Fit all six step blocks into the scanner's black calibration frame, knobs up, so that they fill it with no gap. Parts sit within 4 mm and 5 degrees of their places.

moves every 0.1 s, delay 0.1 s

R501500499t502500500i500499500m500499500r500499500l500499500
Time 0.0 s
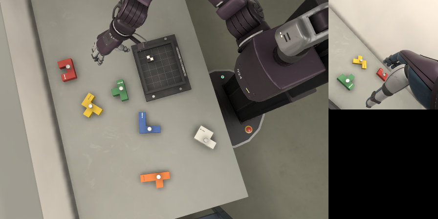C581 R460705328500600500409500460080t513490603i518589604m503590605r489590602l476588586e509668399

Rt500514501i500498500m500487500r500491501l500490505
Rt499523502i500487503m500482501r499482503l498487506
Rt499523501i500484503m500482500r498482502l496484506
Rt500515500i500484502m500485500r498482500l497484504
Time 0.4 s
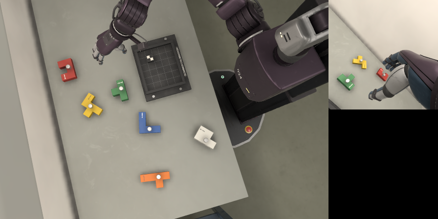C581 R460705328500600500409500460054t512509605i518578607m503573606r488575605l474575592e509668399

Rt500508499m500489499r500482498l499484503
R501499499i500494499r501483497l502484501
Ri500494499r502484496l504485500
Ri500494499r502484494l505486498
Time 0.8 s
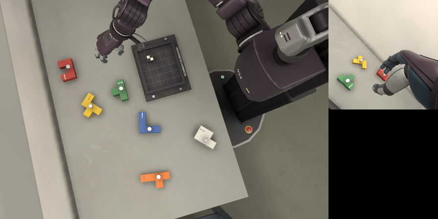C581 R460705328500600500409500460036t512517604i518568607m503563605r488556602l474558594e509668399

Ri500495499r502485493l506486497
Rr502486492l506487496
Rr502487491l505487494
Rr501488490l504490495
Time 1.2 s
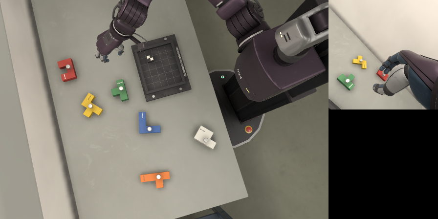C581 R460705328500600500409500460033t512517604i518562606m503562605r491535592l481538590e509668399

Rr501489489l503493495
Rr501490488l503495496
Rr501493490l502497496
R502499499r501496491l502498496
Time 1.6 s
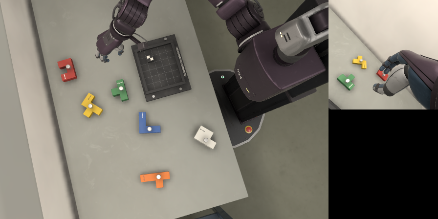C581 R460705328500600500409500460033t512517604i518562606m503562605r492523579l483530584e509668399

Rr501499493
Rr500500494l502498496
Rr500500494l502498496
Rr500500494l502498496
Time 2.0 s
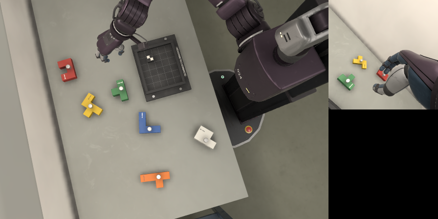C581 R460705328500600500409500460033t512517604i518562606m503562605r493522571l484527579e509667400

R501500498r500501495l502499496
R503500493500498500500r500501495l502499496
R506500485500495500500r500502495l502499496
R510500473500490500500r499502496l502499496
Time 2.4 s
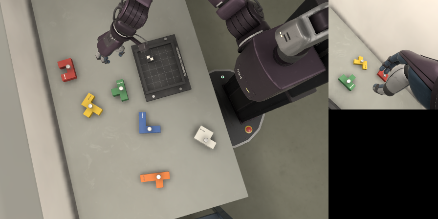C581 R461705326500600500409500458033t512517604i518562606m503562605r493523565l485525575e509667399

R514502461500485500500r499502496l502500496
R519510449500481500500r499502496l502500496e485491472
R521519443500479500500r500502496l501500496e482493466
R522529440500478500500r500502497l501500495e479500461
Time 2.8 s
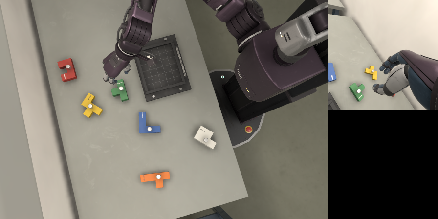C581 R467708309500600500421500438033t512517604i518562606m503562605r492526559l485525570e504664390

R522537439500477500500l501500495e478507456
R523541438499477500500l501500495e478513451
R523541439499477500500l501501495e480517449
R523541439499477500500l501501495e483521446
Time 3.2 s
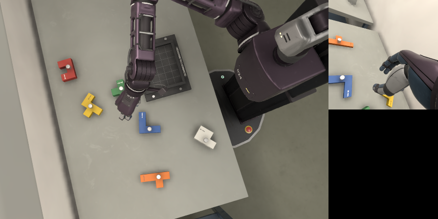C581 R476724283500600501446501416033t512517604i518562606m503562605r492527557l485525564e495666371

R523541439499477501500l501501496e488523444
R523542439499477501500l501501496
R522541439499477500500l501501496
R522541439499477500500l501501496
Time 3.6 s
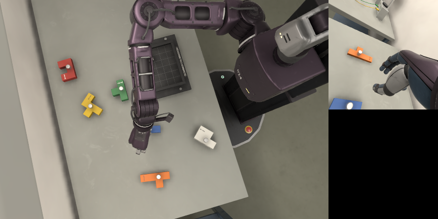C581 R485741258500600501477501403033t512517604i518562606m503562605r492527556l485526559e489675347

R521540441499478501500l500502496
R520538448499481501500l500502496
R517535458499484500500l500502496
R511525471499489501500
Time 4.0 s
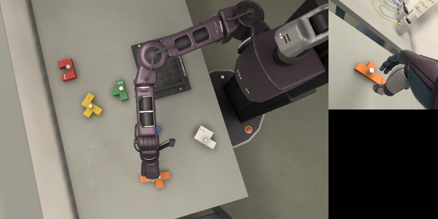C581 R495759232501600501509501400033t512517604i518562606m503562605r493527557l484528553e494698319

R506516483499494501500
R503507493
R501502498499499500500
hold
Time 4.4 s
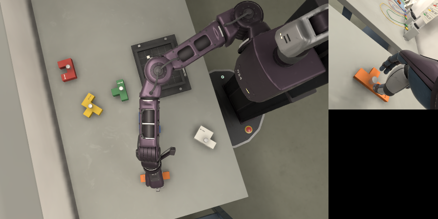C581 R496763228500600500515500401033t512517604i518562606m503562605r493527557l484528552e497703314

hold
R500504500e501498498
R500510500e502502497
R500514500501501501500e503508497
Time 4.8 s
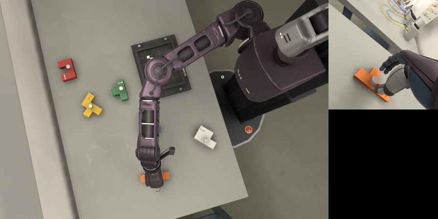C581 R496765228500600500516500401033t512517604i518562606m503562605r493527557l484528552e498703314

R501517500e504512497
R501514500500500500500
R501509500
hold
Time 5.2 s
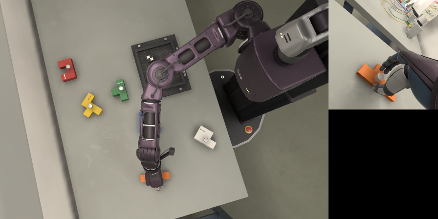C581 R496771228500600500515500401033t512517604i518562606m503562605r493527557l484528552e499708313

hold
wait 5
Rt500511500i501495500m500495501
Rt500513500i501491498m500491498
Rt500513499i501490498m500491497
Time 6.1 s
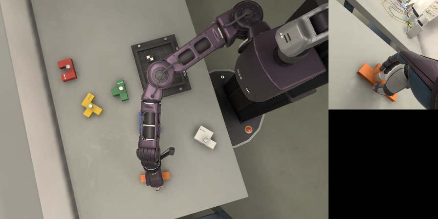C581 R496772228500600500515500401026t512521604i518560606m503560606r493527557l484528552e499708313

Rt501514498i500491498m500491497
Rt502515497i499493499m500492498
Rt502517495i499492498m500493498
Rt502518494m500492497
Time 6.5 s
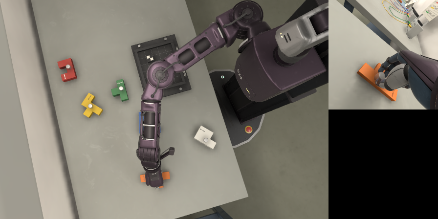C581 R496771228500600500515500401010t512530605i519554605m503551603r493527557l484528552e499708313

R501500500t502519493m501492496
Rt502519494
hold
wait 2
R502493506
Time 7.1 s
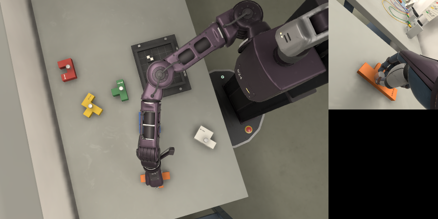C581 R495771228500600500515500401009t513531605i519554605m503551603r493527557l484528552e499708313

R501484514
R499471527500499501500
R499460539
R499459552500498500500
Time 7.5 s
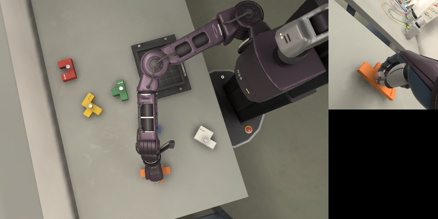C581 R495761238499600500516501401009t513531605i519555605m503551603r493527557l484528552e492698325

R499467560500497500500
R499480564
R499490565500498500500e495488564
R499497564500497500500e500494562
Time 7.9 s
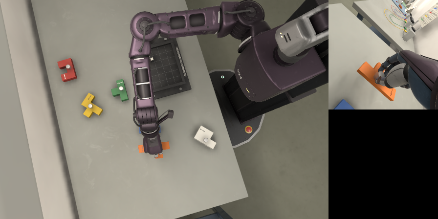C581 R494752261498600500519500402009t513531605i519555605m503551603r493527557l484528552e487691344

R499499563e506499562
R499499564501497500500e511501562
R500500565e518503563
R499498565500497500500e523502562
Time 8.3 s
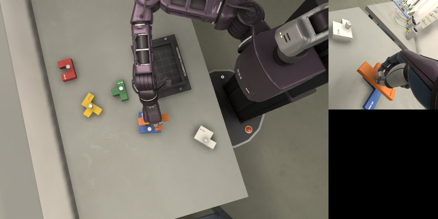C581 R493751291497600499522500403009t513531605i519555605m503551603r493527557l484528552e492690378

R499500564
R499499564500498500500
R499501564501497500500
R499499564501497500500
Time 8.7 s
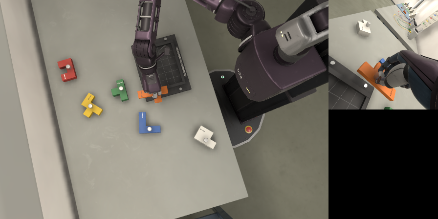C581 R493752315497600498525499403009t513531605i519555605m503551603r493527557l484528552e501692397

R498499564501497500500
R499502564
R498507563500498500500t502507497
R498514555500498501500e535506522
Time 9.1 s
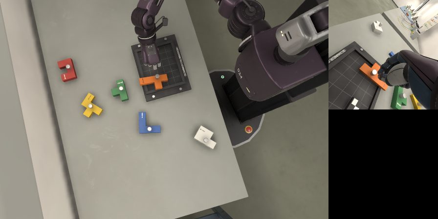C581 R492752342497600498528499404000t514542602i518550604m504545600r493527557l484528552e519694415

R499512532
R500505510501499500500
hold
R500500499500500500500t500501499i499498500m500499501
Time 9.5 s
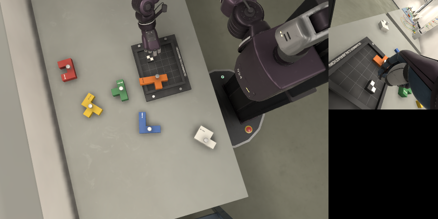C581 R492756354496600498530499405000t514542602i518550604m504545600r493527557l484528552e529695421

Rt501489501i499508501m500509504
Rt501489502
Rt500488502
Rt499486502i500507501m500508502
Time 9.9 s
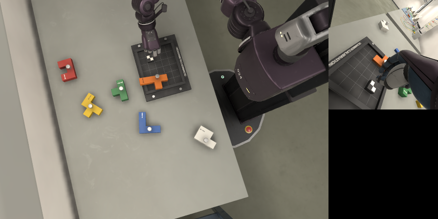C581 R492756354496600498530499405010t515532604i517557605m504553604r493527557l484528552e529695421

Rt498486501m499508502
Rt498488500m499507501
Rm500505500
hold
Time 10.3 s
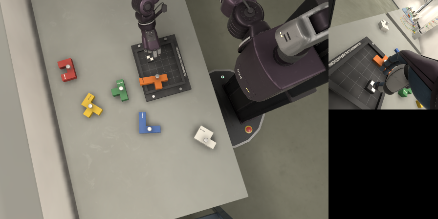C581 R492756354496600498530499405029t513519605i518562605m503560605r493527557l484528552e529695421

hold
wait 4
R500500498
hold
hold
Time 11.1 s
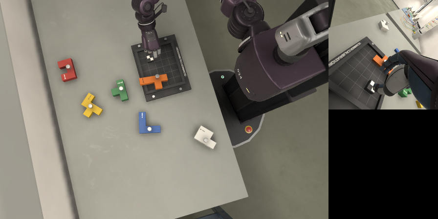C581 R492756354496600498530499405032t512517604i518562605m504562605r493527557l484528552e529695421

hold
R501499493499499501500
R503499486498498501500
R504500475496497502500
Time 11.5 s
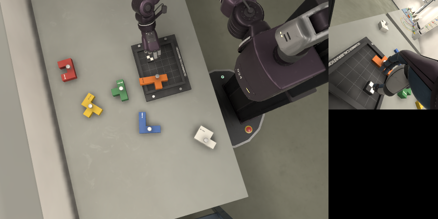C581 R492756351495600496531498405033t512517604i518562605m504562605r493527557l484528552e528695420

R505501465494495504500
R506504460492494504500
R506507461492495503500
R505508470494496503500
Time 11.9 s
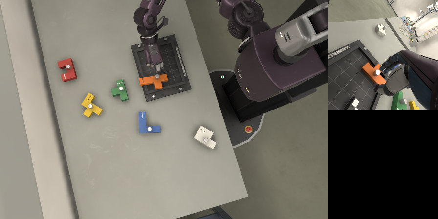C581 R494757335491599486538490408033t512517604i518562605m504562605r493527557l484528552e520696415

R503507482497497502500
R502504491498499501500
hold
hold
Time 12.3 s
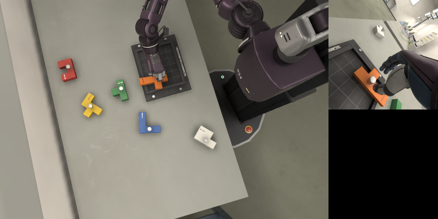C581 R495759330490598482541488410033t512517604i518562605m504562605r493527557l484528552e517697413

R501500500
hold
hold
R501505499
R500510499500499500500
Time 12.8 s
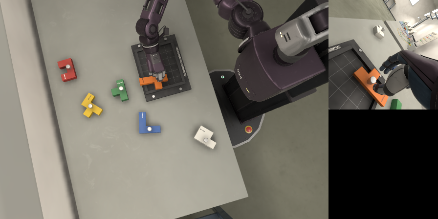C581 R495760330490598482541488409033t512517604i518562605m504562605r493527557l484528552e517697413

R499515498
R499517497
R500514497
R500508497
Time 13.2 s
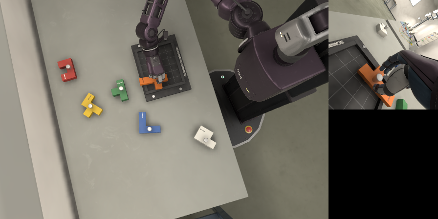C581 R494766330490598482541487410033t512517604i518562605m504562605r493527557l484528552e515699411

R500504498
hold
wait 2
Rt500510501i501495501m499495502
Rt500512500i501491498m499492498
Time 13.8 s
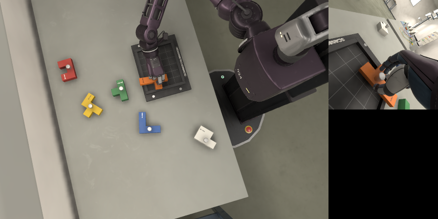C581 R494768329490598482542488410033t512517604i518562605m504562605r493527557l484528552e514700410

Rt500513499i501490498m500491497
Rt502516497i500490497m500491496
Rt502516496i499492498m501492498
Rt502518495i499492498m500493498
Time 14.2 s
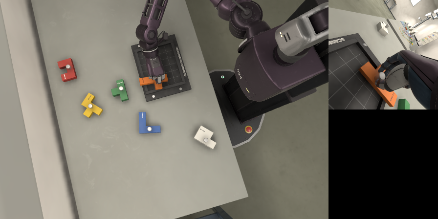C581 R494768329490598482541488410011t513529604i519554604m503552602r493527557l484528552e514700410

Rt502519494m501493498
hold
Rt501519493m501493497
Ri499491497
hold
